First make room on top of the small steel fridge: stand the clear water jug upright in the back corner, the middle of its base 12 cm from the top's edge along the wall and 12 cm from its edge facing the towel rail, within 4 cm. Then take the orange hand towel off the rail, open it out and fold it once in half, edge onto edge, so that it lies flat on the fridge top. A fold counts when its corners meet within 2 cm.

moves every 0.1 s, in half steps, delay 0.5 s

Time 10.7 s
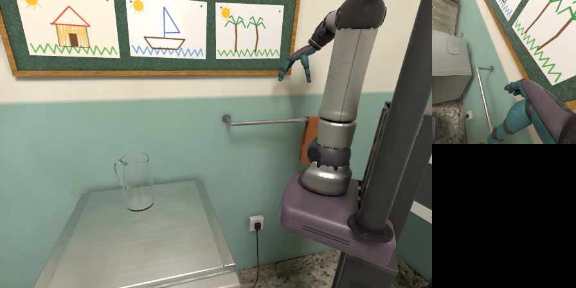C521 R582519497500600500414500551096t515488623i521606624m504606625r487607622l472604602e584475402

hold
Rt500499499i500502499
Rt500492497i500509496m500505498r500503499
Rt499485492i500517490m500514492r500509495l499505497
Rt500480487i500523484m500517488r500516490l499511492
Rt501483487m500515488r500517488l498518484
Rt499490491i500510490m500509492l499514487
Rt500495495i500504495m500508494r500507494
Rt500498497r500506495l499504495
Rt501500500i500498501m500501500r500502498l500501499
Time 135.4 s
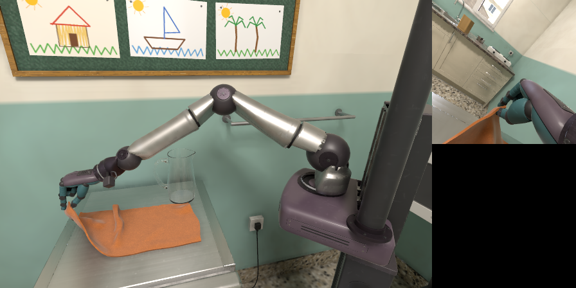C521 R384608392457589487414455474000t518537625i520551626m506545563r490543556l478542551e504537432

R487578464
R494570473
R499554482500498502500
R499538490
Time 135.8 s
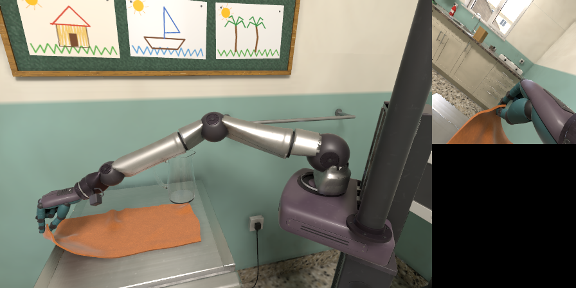C521 R376619380458589480420454462000t518537625i520551626m506545563r490543556l478542551e498559426

R501522494
hold
hold
hold
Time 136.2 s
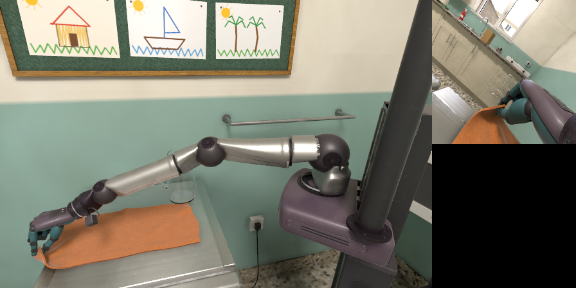C521 R373632374459589478422454458000t518537625i520551626m506545563r490543556l478542551e497573417

hold
hold
hold
R506496499
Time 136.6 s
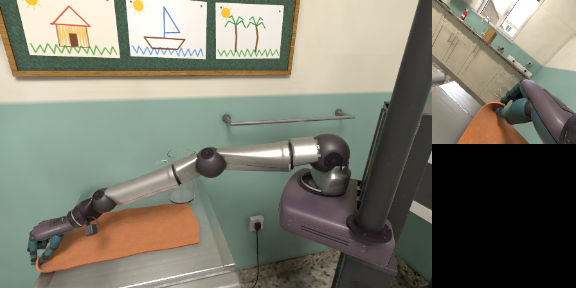C521 R373636373459588478422453458000t518537625i520551626m506545563r490543556l478542551e497577415

hold
hold
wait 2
Re495496489
hold
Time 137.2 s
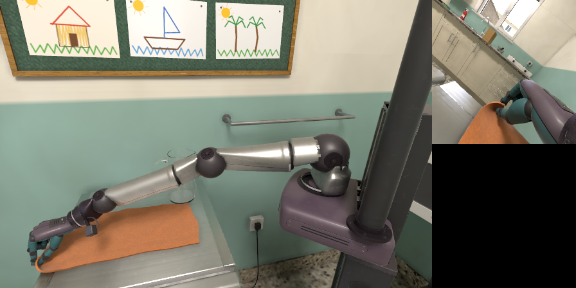C521 R373636373459588478422453458000t518537625i520551626m506545563r490543556l478542551e497576415

Re494488483
hold
Re495488481
R504498501
Re494486475
